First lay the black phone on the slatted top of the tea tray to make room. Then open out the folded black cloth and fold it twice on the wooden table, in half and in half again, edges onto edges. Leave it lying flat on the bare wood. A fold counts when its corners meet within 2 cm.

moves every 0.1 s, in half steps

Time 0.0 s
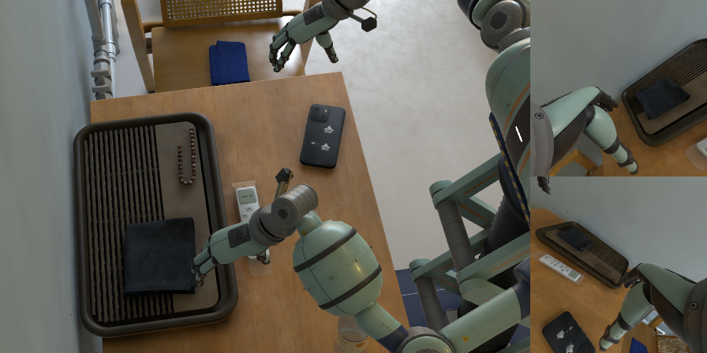C556 R519832541500600500401500484096t515488623i521606624m504606625r487607622e588811611 L484839429499600500599501516096t515512623i521394624m504394625r487393622e565823379

R504500502 L504498500
hold
Ri501500500r500489501
Ri502500500m501500500r500458494
Rm502500500r502436467
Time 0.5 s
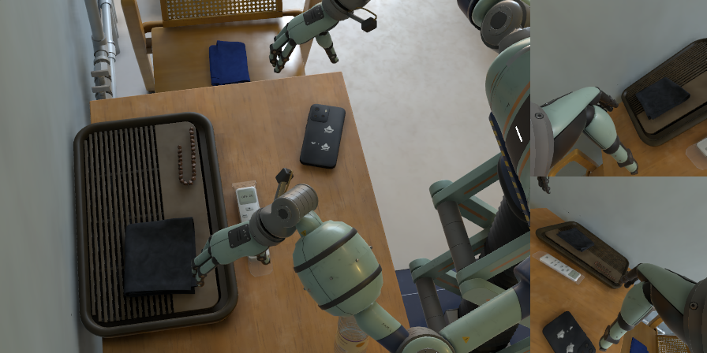C556 R519832541500600500401500484096t515488623i522605624m504606625r487579621e588811611 L484839429499600500599500516096t515512623i521394624m504394625r487393622e565823379

Ri502500500m502500500r503448447
Rr502476456
Rr501496478
Rr500499493
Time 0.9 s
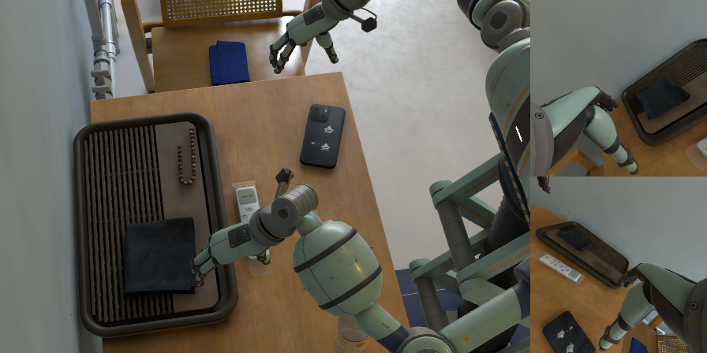C556 R519832541500600500401500484096t515488623i524605624m506606625r490540571e588811611 L484839429499600500599501516096t515512623i521394624m504394625r487393622e565823379

Rr500500495
R508510501500502500500
R512528499500506500500
R516544499500512502500
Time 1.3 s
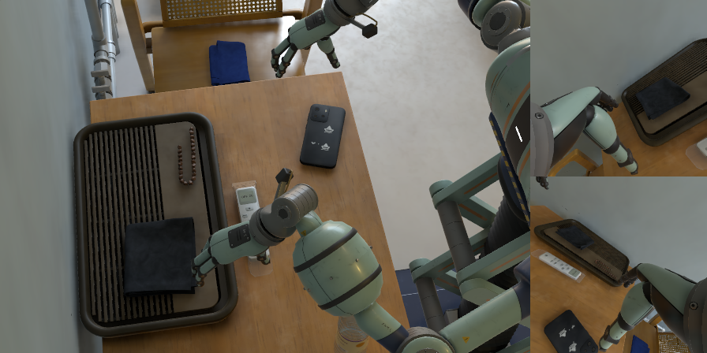C556 R520836541500600500401501487096t515488623i524605624m506606625r490540566e589811612 L484839429499600500599501516096t515512623i521394624m504394625r487393622e565823379

R522558498498516502500
R526574496498518502500
R528586494500520500500
R526588494500522500500
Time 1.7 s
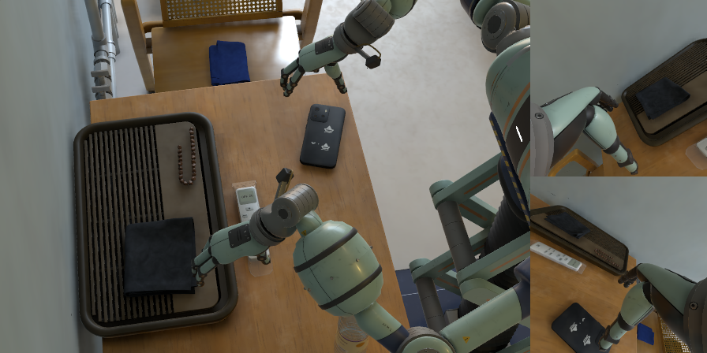C556 R525854539500600500400500502096t515488623i524605624m506606625r490540566e592814612 L484839429499600500599501516096t515512623i521394624m504394625r487393622e565823379

R524586494500520502500
R522584494500516502500
R520580495500514500500
R518572497500512500500
